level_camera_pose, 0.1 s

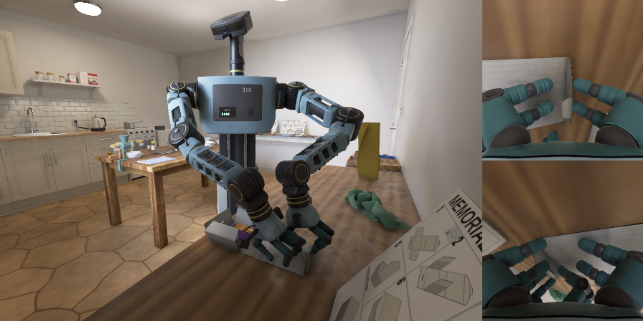R 110 364 484, 45 89 -4, -53 30 79, 38, tips 19 -27 112, 19 27 112, -19 27 112, -19 -27 112. L 183 364 518, 23 97 -11, 83 -25 -50, 23, tips 19 20 109, 19 -19 109, -19 -20 109, -19 20 109. Base. Camera 377, 0 21 98, 100 0 0
R527591371545589496447530579038t500500500i500500500m500500500r500500500 L546591379523597489583475450023t500500500i500500500m500500500r500500500 B500500500

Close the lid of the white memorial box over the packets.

R527592371546589496448530580047i500515506 L541590382495600506585508448023t500499500m500500501r500499500
